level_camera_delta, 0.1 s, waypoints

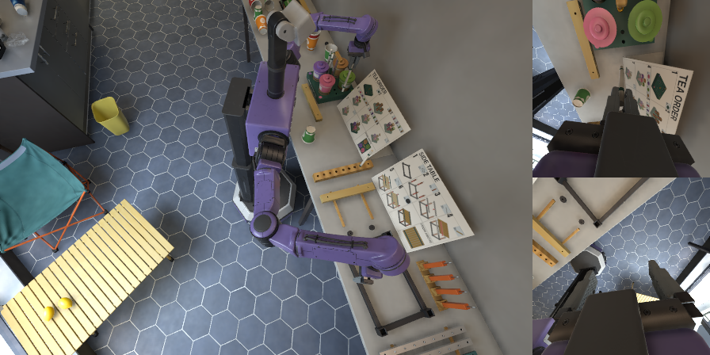R 297 832 70, 0 100 0, -17 0 -99, 94. L 452 934 1066, 1 100 -1, 100 -1 -6, 11. Base. Camera 1264, 0 91 41, 100 0 0

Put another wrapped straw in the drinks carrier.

R501500500500499500500 L491496590501470500497 B500500500
